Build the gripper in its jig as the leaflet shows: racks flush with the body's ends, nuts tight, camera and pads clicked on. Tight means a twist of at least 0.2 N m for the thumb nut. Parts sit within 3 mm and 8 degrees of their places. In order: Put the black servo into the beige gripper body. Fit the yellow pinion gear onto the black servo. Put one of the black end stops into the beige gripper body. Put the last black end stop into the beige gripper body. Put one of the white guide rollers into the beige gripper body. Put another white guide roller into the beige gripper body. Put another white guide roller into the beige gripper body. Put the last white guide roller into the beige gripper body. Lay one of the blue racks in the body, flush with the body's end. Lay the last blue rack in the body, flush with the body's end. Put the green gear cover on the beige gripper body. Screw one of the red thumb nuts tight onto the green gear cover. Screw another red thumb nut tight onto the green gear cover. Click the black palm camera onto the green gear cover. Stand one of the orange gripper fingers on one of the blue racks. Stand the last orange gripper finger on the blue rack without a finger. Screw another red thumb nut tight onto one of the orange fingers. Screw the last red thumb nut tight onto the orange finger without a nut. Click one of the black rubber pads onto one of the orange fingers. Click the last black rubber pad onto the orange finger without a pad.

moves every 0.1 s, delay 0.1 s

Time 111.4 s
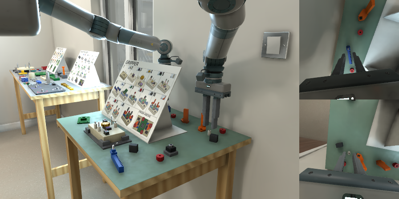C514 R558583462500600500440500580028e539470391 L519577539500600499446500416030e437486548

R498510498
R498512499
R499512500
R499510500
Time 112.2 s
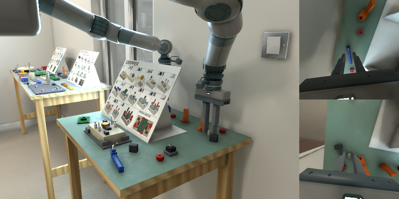C514 R558589462500600500440500580028e538475392 L519577539500600499446500416030e437486548

R499499500500500500479
hold
hold
hold
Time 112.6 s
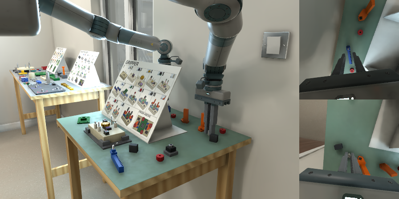C514 R558589462500600500440500580011e538475393 L519577539500600499446500416030e437486548

R498498500
R498495500
R498492499500500499504
R497487496
R495483492
R490479483
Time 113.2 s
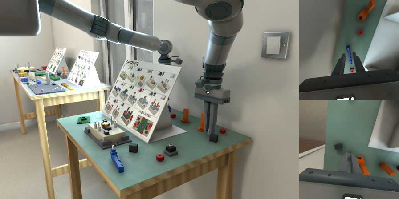C514 R557587461501600500440500580011e539472391 L519577539500600499446500416030e437486548

R484476474
R476475463
R469477454500501501500
R462481449e503481452
